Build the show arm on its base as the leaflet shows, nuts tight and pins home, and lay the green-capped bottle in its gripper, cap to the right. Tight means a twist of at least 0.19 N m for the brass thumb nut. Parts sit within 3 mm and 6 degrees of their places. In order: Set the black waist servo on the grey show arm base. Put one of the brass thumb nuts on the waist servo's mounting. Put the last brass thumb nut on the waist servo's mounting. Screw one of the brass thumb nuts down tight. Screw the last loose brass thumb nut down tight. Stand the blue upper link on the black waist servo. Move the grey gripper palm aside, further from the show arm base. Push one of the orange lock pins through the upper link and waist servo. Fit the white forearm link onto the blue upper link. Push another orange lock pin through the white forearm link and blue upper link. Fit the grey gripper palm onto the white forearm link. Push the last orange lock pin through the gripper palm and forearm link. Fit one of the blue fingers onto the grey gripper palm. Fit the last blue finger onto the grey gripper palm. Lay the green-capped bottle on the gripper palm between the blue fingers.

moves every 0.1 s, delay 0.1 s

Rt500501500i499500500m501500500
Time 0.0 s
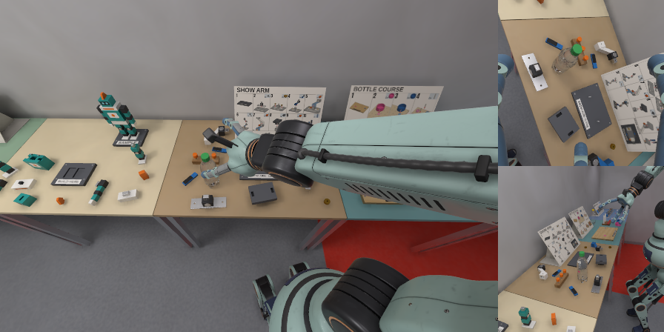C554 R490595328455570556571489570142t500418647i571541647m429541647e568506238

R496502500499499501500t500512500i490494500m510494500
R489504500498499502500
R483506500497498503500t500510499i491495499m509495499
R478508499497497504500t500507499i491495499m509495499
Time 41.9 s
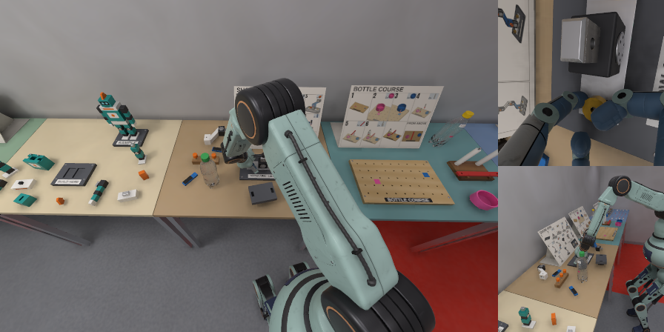C555 R504686388527584547457554428011t500498648i517510608m484509609e511559322

R500500474t500504498
R491500481
R484499493t500508496
R483500507
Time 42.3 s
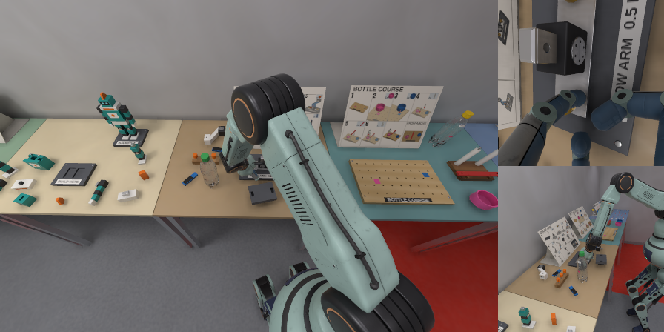C554 R503686380527584547457554428010t500499647i517510608m484509609e510555320

R486500519
R493501525t500498501
R501501527
R510501519
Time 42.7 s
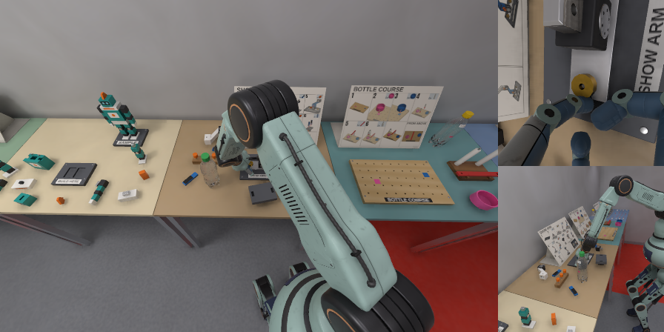C554 R498685386527584547457554428014t500507643i517510608m484509609e508558321

R515501508t500493504
R515499493t500497501
R512499481t500499500
R507500476t500501500
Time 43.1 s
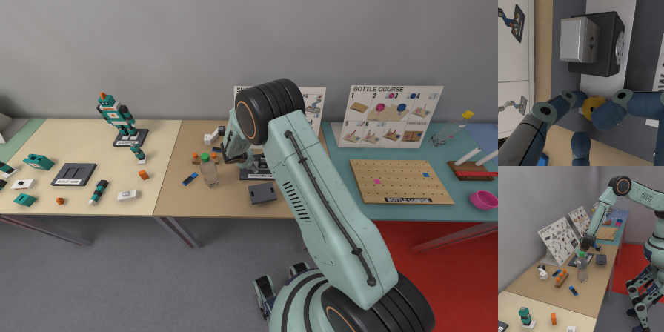C555 R503686389527584547457554427010t500499647i517510608m484509609e511559322

R500500474
R491500481
R484500492t500508496
R483500507t500506497
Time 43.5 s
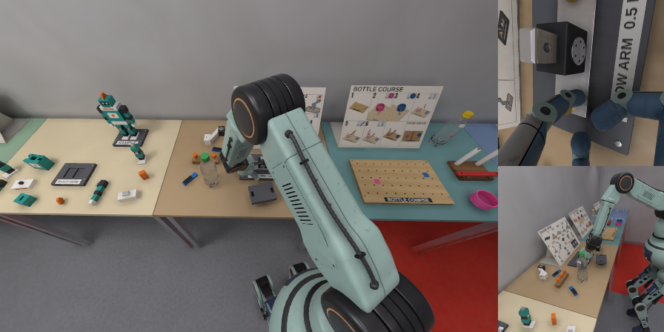C554 R503686380527584547457554428011t500498648i517510608m484509609e510555320

R485501519t500504497
R493501526t500501499
R500501527t500497502
R509501519t500496503
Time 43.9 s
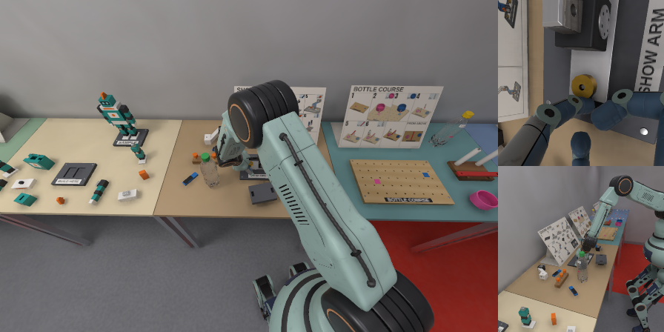C554 R499685388527584547457554428014t500508642i517510608m484509609e508558321

R515501507t500495503
R515499493t500496502
R513500481t500496502
R507500475
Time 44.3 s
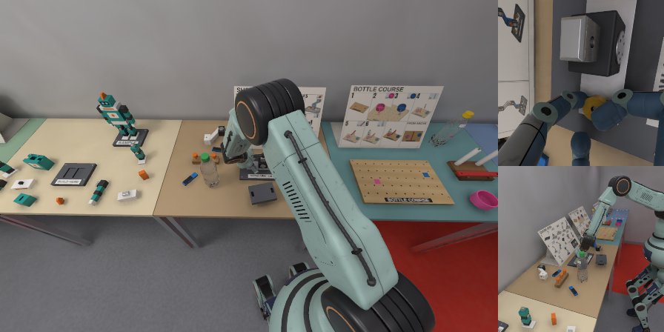C555 R504686388527584547457554428011t500498648i517510608m484509609e511559322

R500500474
R491500481t500506497
R485500490t500507497
R489500497t500507497
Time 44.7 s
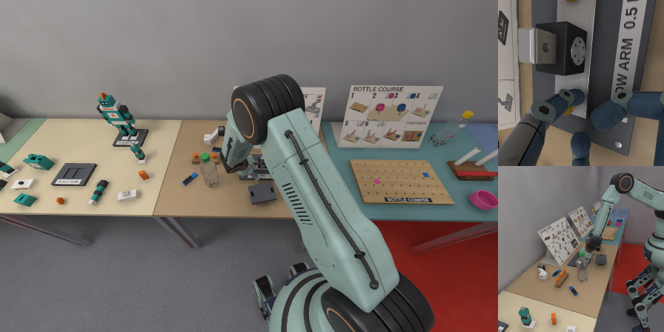C554 R503686380527584547457554428011t500497648i517510608m484509609e509555320

hold
Rt500501500
Rt500498501
R499500502
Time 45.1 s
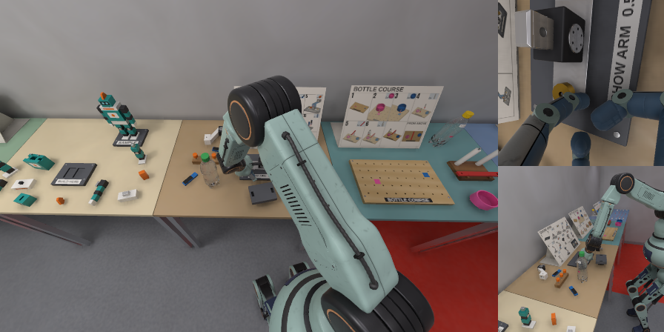C554 R501686379527584547457554428010t500502646i517510608m484509609e508556319

R494500510
R490500519
R493500525
R501501527
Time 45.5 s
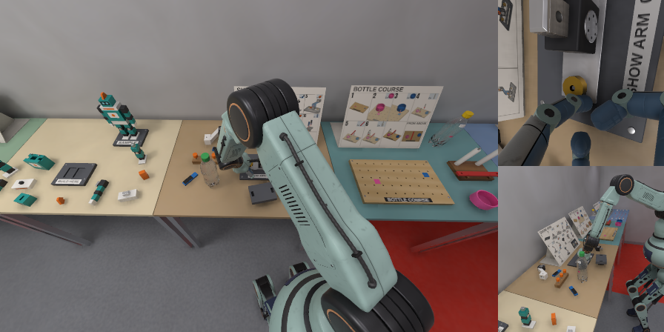C554 R498686384527584547457554427013t500506644i517510608m484509609e508557320

R510501520
R515501508t500493503
R514499493t500498501
R512500481
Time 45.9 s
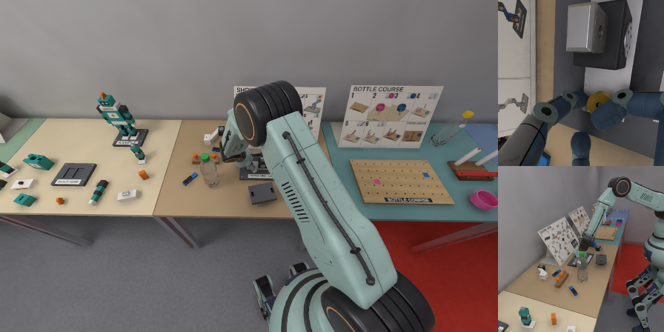C555 R503686390527584547457554428010t500499647i517510608m484509609e510560323

R507500476t500501499
R501500474t500505497
R491500481
R484500492t500508496
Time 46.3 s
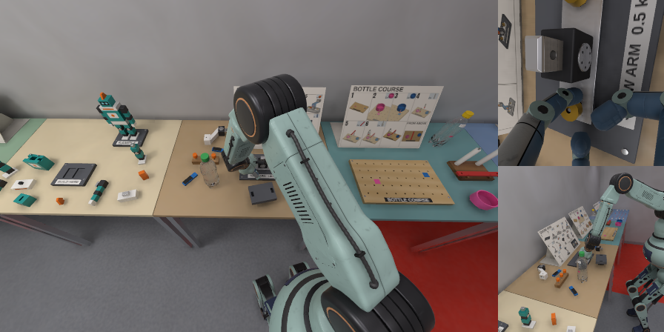C555 R505686381527584547457554428012t500495649i517510608m484509609e510556321

R483500507t500505498
R485501519
R493501525
R501501526
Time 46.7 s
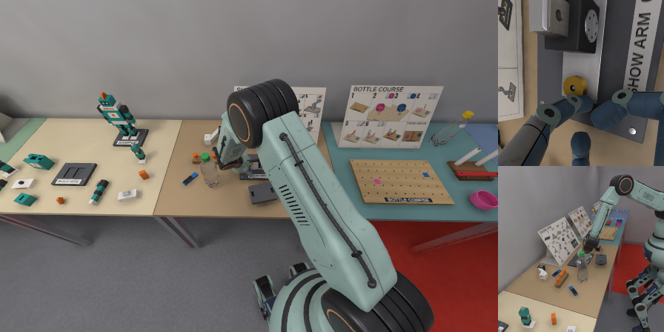C554 R499686384527584547457554428014t500507643i517510608m484509609e508558320

R509501519t500495503
R514501508t500495503
R516500494t500494503
R513500483t500495503
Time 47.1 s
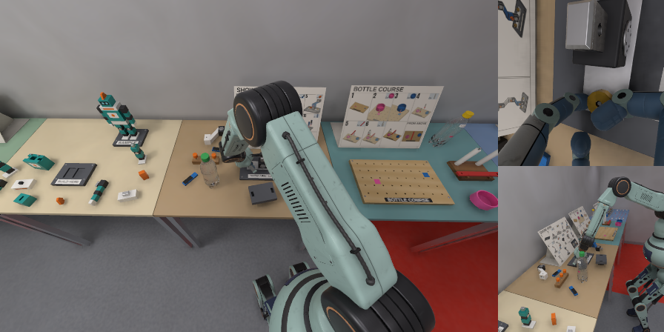C555 R502686390527584547457554428011t500503645i517510608m484509609e510560322

R505500482t500498501
R497500486t500502499
R489500492t500505498
R484500496t500508496
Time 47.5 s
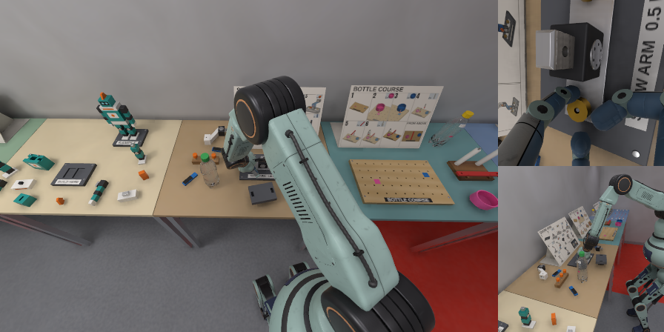C555 R504686384527584547457554428017t500488652i517510608m484509609e510557321

R483499494t500515493
R485499490t500514494
R490499485t500518493
R495498482t500523491
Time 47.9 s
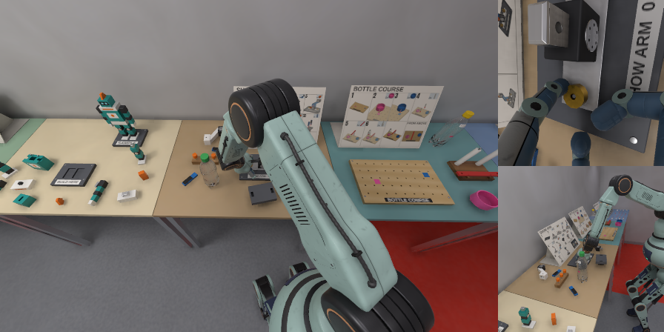C555 R500687382528584547457554428026t500474656i517510608m484509609e508558320

R505498484t500530489
R512499489t500537487
R514504501t500533485
R509504511t500528485
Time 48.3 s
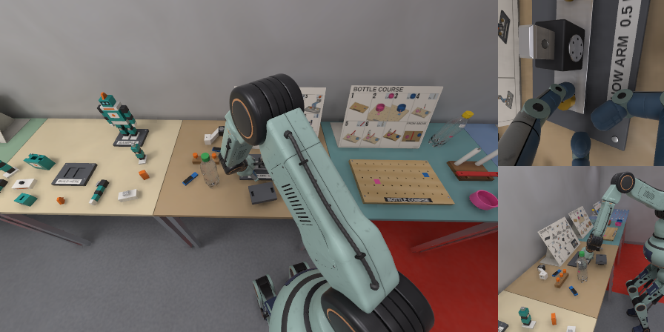C554 R504686379527584547457555428012t500495649i517510608m484509609e509555320

R501500513t500505498
R493500509t500495504
R487500505t500495504
R482500504t500491505
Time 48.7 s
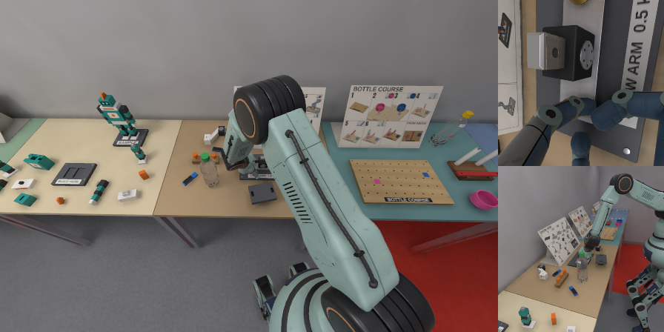C554 R505686383528584546457554428016t500510641i517510608m484509609e510556321

R483501502t500489506
R488502497t500488507
R497501491t500490506
R503500488t500491505
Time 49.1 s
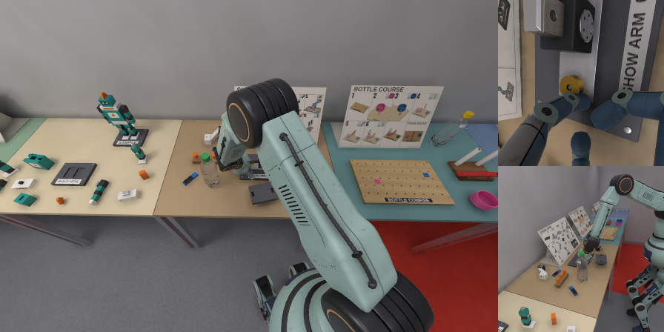C555 R499686381527584547457554427010t500501646i517510608m484509609e508557319

R510500491
R517500496t500498501
R517500506t500504498
R511500513t500505498
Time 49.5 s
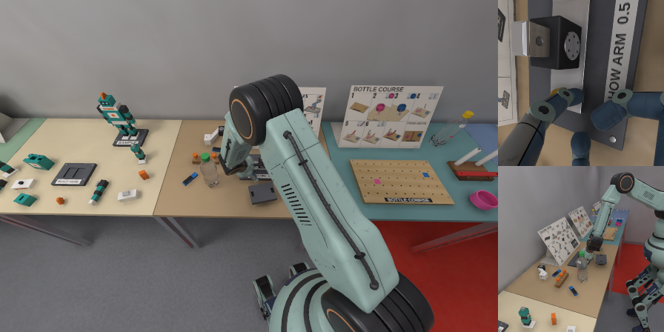C554 R504686379527584547457554428013t500495649i517510608m484509609e509555319

R501500513t500504498
R492500509
R486500506
R480500504
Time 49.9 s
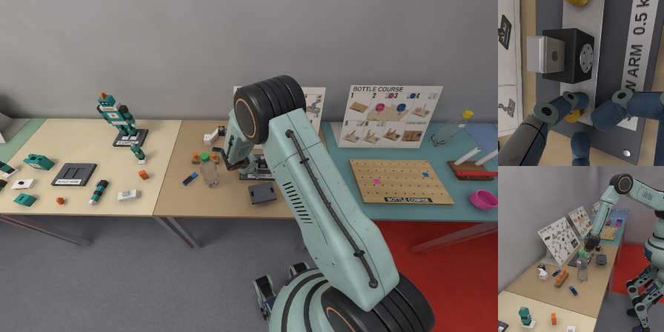C554 R505686383528584546457554428010t500501646i517510608m484509609e510556321

R478500502
R477499500
R479499496t500505498
R483498494t500507497
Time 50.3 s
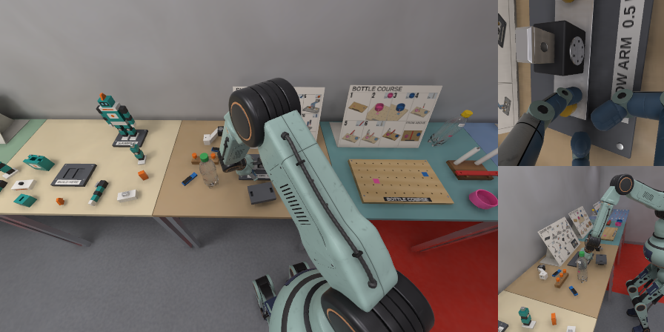C554 R502687380530584545456554428015t500491651i517510608m484509609e507557320

R493497496t500514494
R503496499t500518492
R507497505t500515493
R510500512
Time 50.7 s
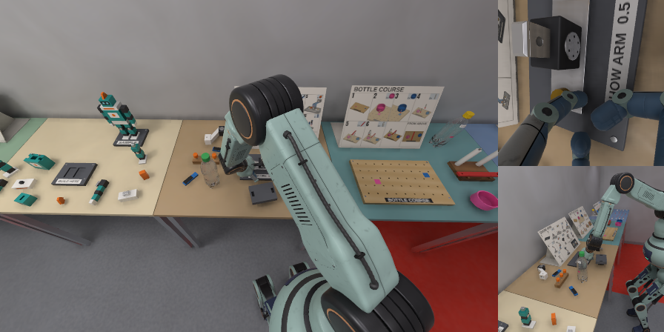C554 R504686379528584546457554428010t500502646i517510608m484509609e509555319

R502500513t500499500
R493500509t500498501
R486500506t500496502
R481500505
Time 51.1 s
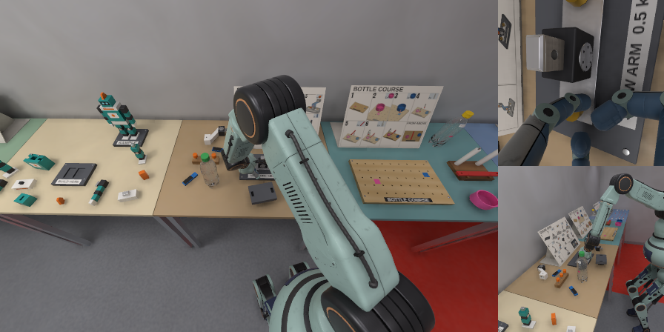C554 R505686383528584546457554428012t500504645i517510608m484509609e510556321

R478500502t500495502
R478500500t500497502
R480499497
R483498495
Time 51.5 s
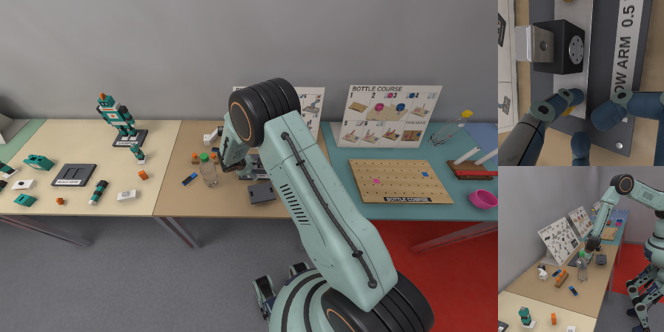C554 R502687380530584545456554428014t500494650i517510608m484509609e507557321

R485498497t500505498
Rt500508496
Rt500505497
hold
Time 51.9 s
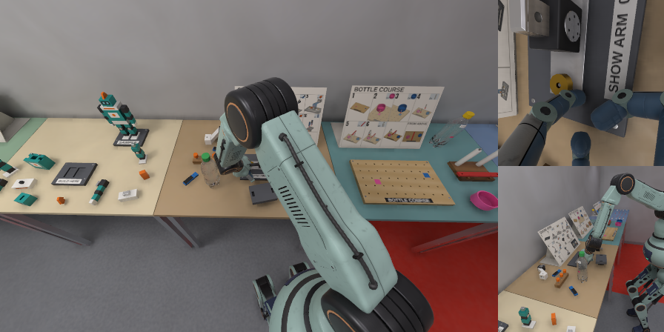C555 R500686378528584547457554428011t500498648i517510608m484509609e507556318

hold
hold
R500500500
R501500500
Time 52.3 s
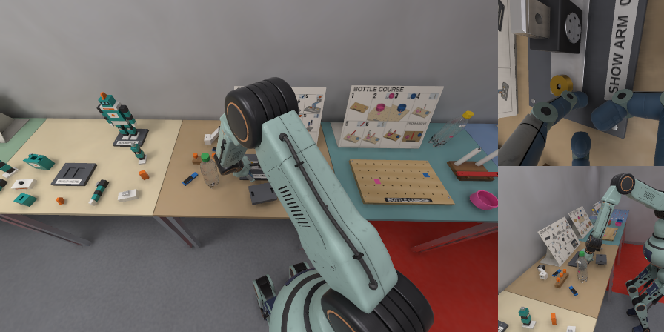C554 R499686378527584547457554428009t500500646i517510608m484509609e507556319

hold
hold
hold
R509500499
R518500500
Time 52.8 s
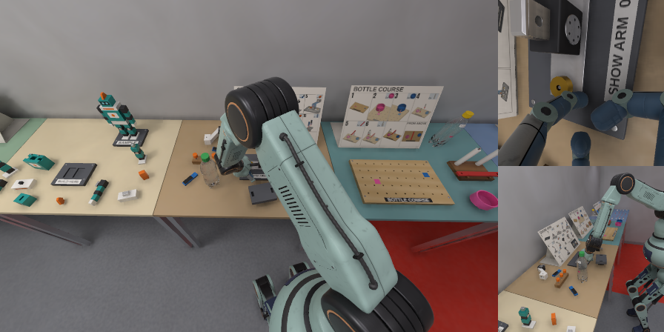C554 R500686378527584547457554428009t500500646i517510608m484509609e507556319

R518500506
R512500513
R501500513
R492500510
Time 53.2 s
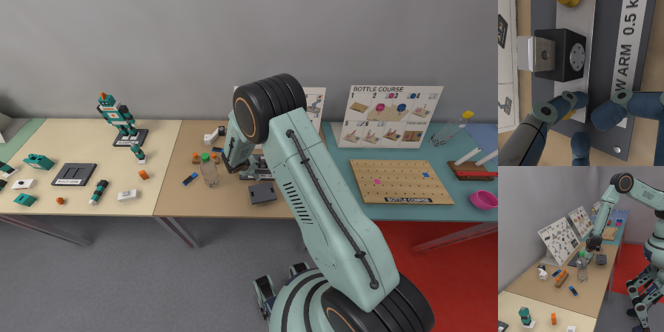C554 R506686381527584547457554428009t500500646i517510608m484509609e511555321

R486499505
R480500504t500498501
R478500502t500499501
R478499500
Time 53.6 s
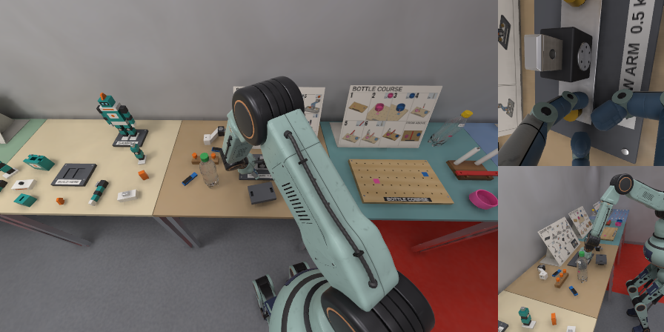C554 R504686383529584546457554428010t500501646i517510608m484509609e509557321

R480499497
R484498494t500506497
R494497496
R504497499
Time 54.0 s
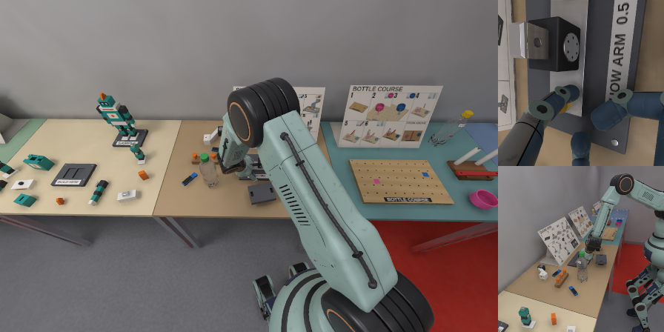C554 R502687379530584545456554428017t500488652i517510608m484509609e507557319

R508497504t500513494
R510499510t500506497
R505500511t500501499
R500500507
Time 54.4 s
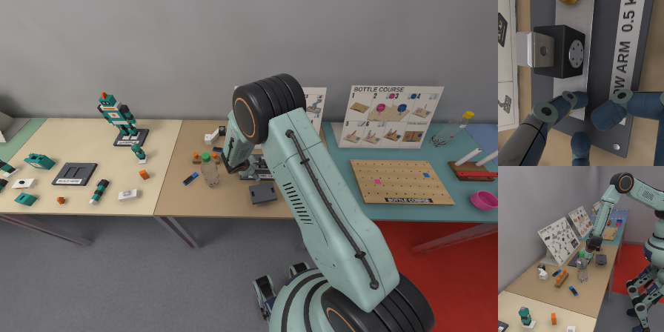C554 R506686381527584547457554428010t500501646i517510608m484509609e511555320

R496500504t500499501
R493500504t500498502
R490500505t500497502
R488500507t500496502
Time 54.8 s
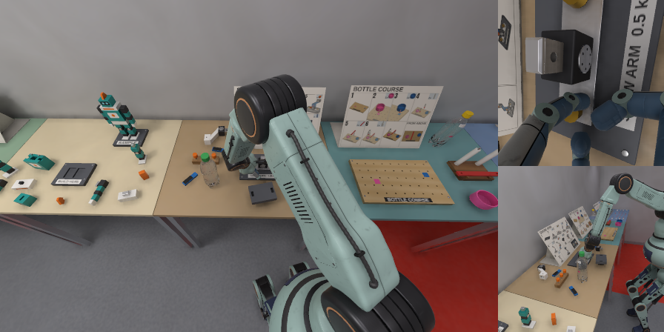C554 R505686382528584546457554428011t500502646i517510608m484509609e510556321

R486500507
R484500507t500495502
R484500507
hold
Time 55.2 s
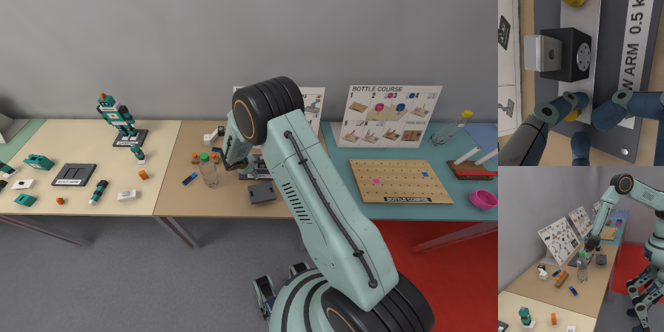C554 R504686382529584546457554428010t500501646i517510608m484509609e509557321

hold
hold
R483499508
R482499507
R481499507t500499501
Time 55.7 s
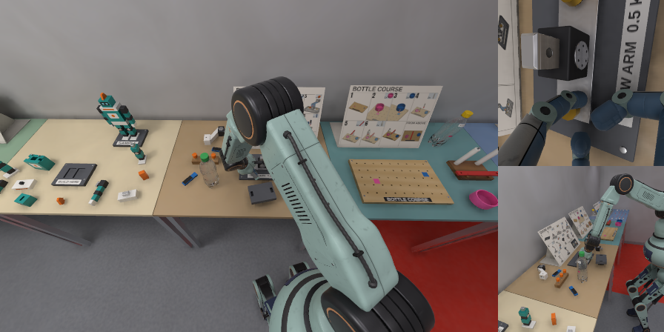C554 R504686382529584546456554428010t500499647i517510608m484509609e508557321

R481499507
R480499506
R480499506t500502500
R479499506t500504499
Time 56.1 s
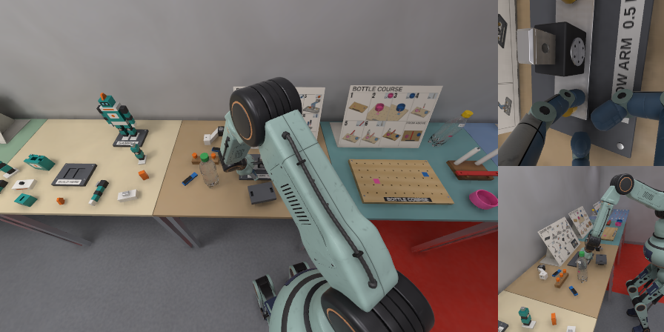C554 R503686381529584546456554428012t500496648i517510608m484509609e507557321

R479499506t500506498
Rt500508496
Rt500510495
Rt500511494
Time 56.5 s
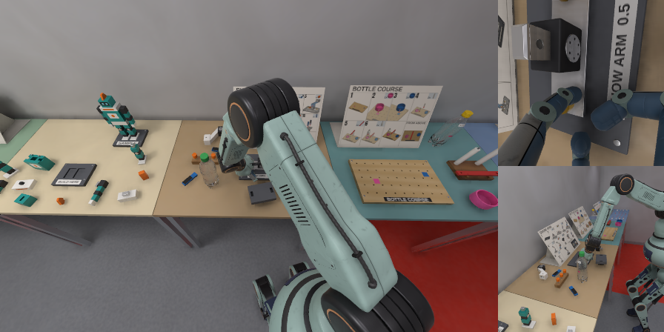C554 R502687380530584545455554429014t500492651i517510608m484509609e506557320

Rt500512494
Rt500513493
Rt500514492
R480498507t500515491
R479498506t500515492
R478498505t500516491
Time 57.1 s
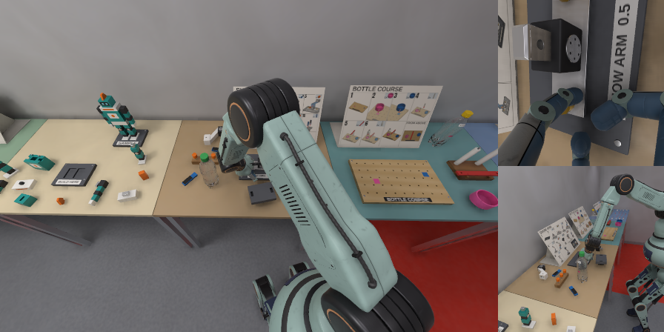C554 R502687380531584545455554429013t500494650i517510608m484509609e506557320

R477498505t500517490
R477498505t500518489
R478498505t500519489
Rt500520488
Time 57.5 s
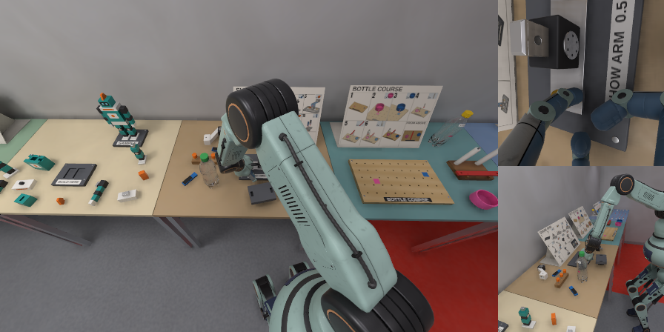C554 R501687379531584545455555429013t500494650i517510608m484509609e506557320

Rt500521487
Rt500521486
Rt500522485
Rt500523485
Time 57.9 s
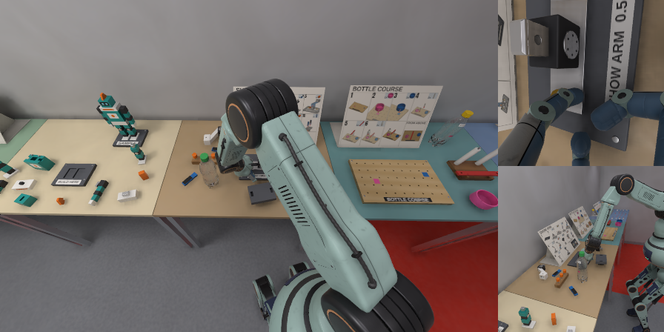C554 R501687379531584545455555429013t500495649i517510608m484509609e506557320

Rt500523485
R483499506t500523484
R492499507t500524484
R497499504t500523483
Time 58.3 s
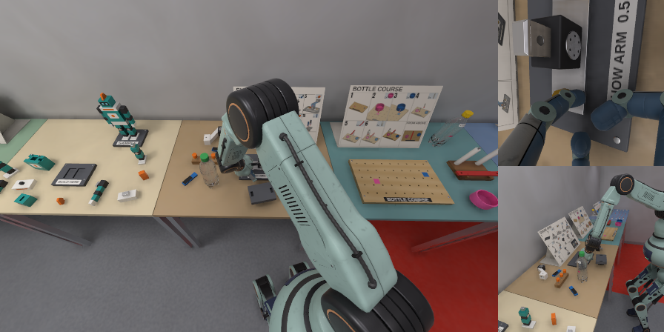C554 R502687380531584545455555429011t500497648i517510608m484509609e506557320

R498500497t500517488
R504492492t500493505
R500474494t500488510
R497470497t500487509
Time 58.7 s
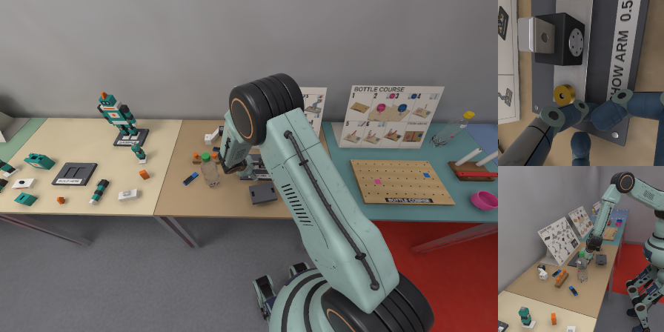C554 R503683378527584547457554428018t500513638i517510608m484509609e509554319

R498483498t500489507
R499496500
hold
hold
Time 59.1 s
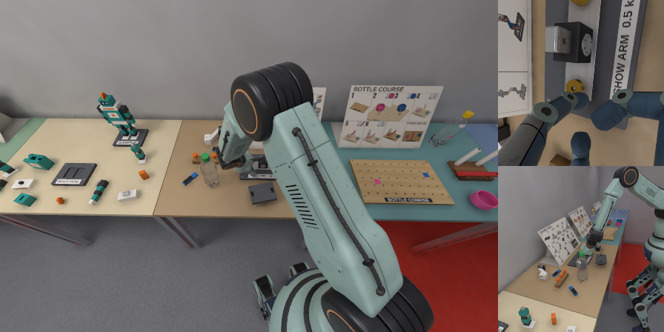C554 R502677378527584547457554428010t500501646i517510608m484509609e510548315

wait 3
R499499501
hold
R500500500
hold
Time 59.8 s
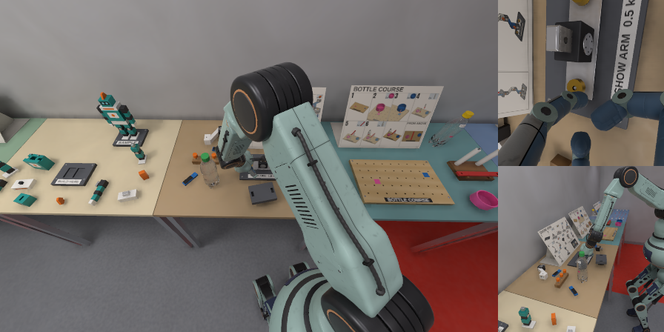C554 R502677378527584547457554428009t500500646i517510608m484509609e510548315

R501499500
R503491499498498500500
R507481497496495500500
R517475492492488500500
R526474488488481501500
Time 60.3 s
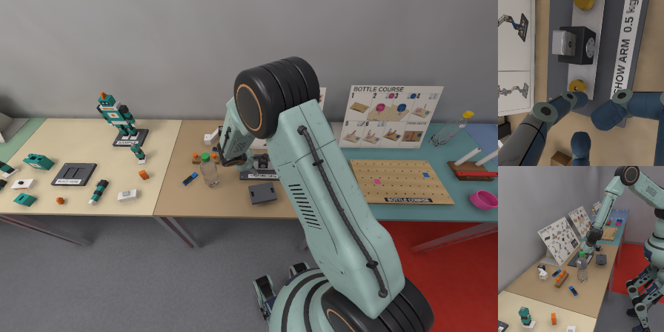C555 R503673377526585545460552425009t500500646i517510608m484509609e513544314

R530473486489476502500
R529473487492474503500
R526473489496473504500
R523475493500473504500
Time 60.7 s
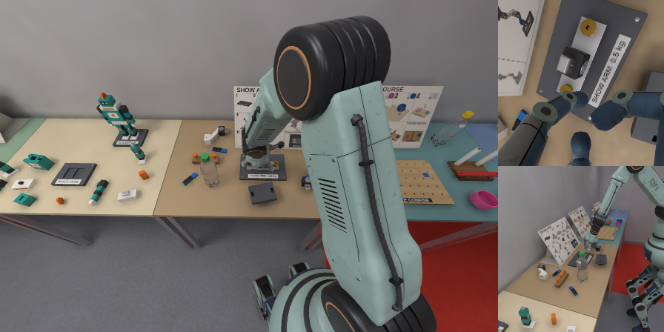C554 R514662372510592539487540409009t500500646i517510608m484509609e527530307

R517484498503478503500
R510494502502485502500
R506497504502488501500
R506498504503489501500
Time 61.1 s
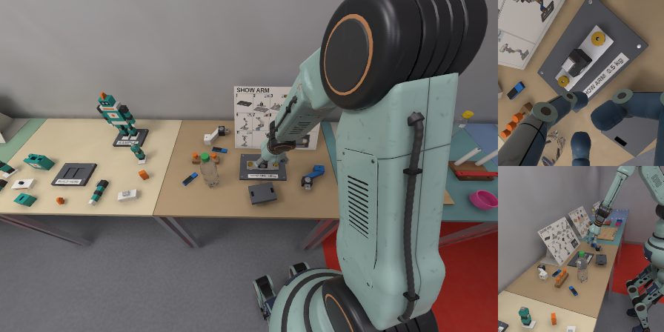C554 R521654371492591541515542410009t500500646i517510608m484509609e537523302

R507498505505490501500e508500502
R508498504505490502500
R508497510505488501500
R508502507503488501500
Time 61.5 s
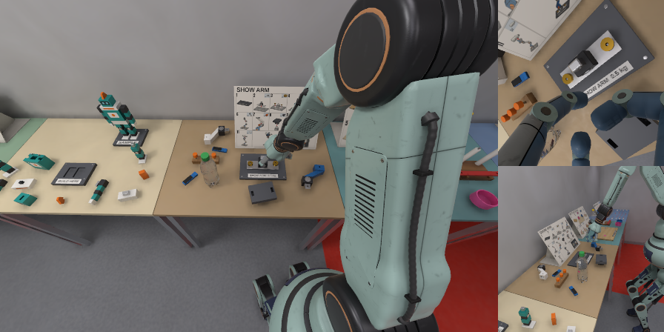C554 R523652374484588544528547416009t500500646i517510608m484509609e540522303

R508494503505485502500
R512492503508480502500
R514492500509476503500
R514493492507474505500
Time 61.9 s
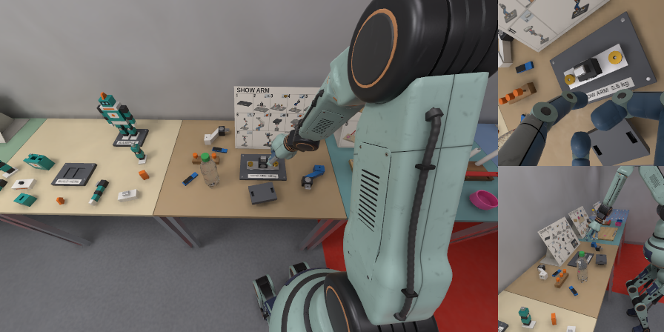C554 R526651375474585546542553426009t500500646i517510608m484509609e546522304

R512502492505476505500
R510518503503483503500
R507532516500489502500
R504538522
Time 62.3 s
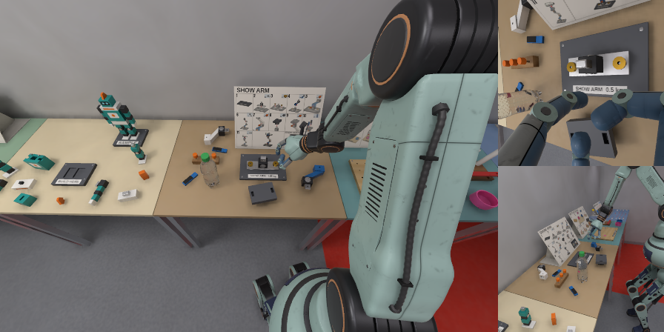C554 R532652374453578540562562452009t500500646i517510608m484509609e553526309

R502539521499498500500
R501537517
R501533512500500500500
R501527508
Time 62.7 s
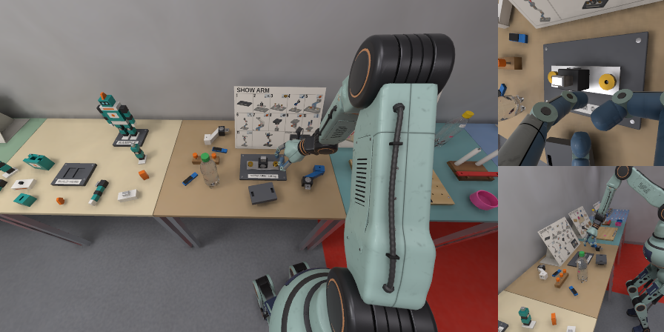C554 R533668382450579536564562455009t500500646i517510608m484509609e556541323

R500517505
R500507502
hold
hold
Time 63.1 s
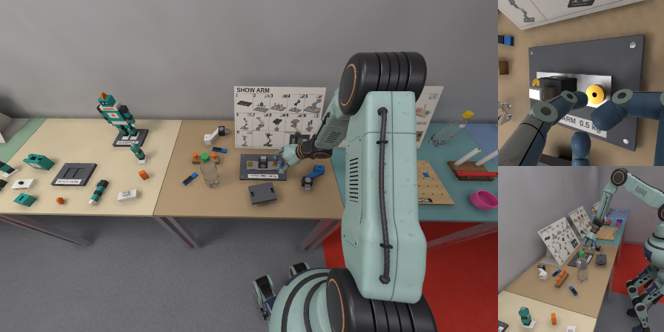C554 R533677385450579536564562455009t500500646i517510608m484509609e557548327

hold
R511508497
R521516495
R518518496
